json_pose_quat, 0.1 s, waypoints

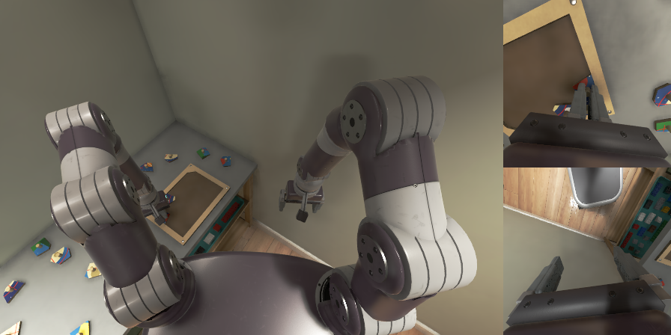R 328 -123 922, 0 0 -100, 0 100 0, 94. L 326 357 789, 0 0 -100, -49 87 0, 11. Base. Camera 13 5 1598, 56 3 -83, 6 -100 0
{"right": {"position": [0.328, -0.123, 0.922], "rotation": [0.001, 0.000, -1.000, 0.000], "gripper": 0.094}, "left": {"position": [0.326, 0.357, 0.789], "rotation": [0.001, -0.253, 0.968, 0.002], "gripper": 0.011}, "base": [0.000, 0.000, 0.000]}

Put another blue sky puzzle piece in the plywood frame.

{"right": {"position": [0.327, -0.123, 0.923]}, "left": {"position": [0.326, 0.357, 0.787], "rotation": [0.003, -0.253, 0.967, 0.003], "gripper": 0.000}}
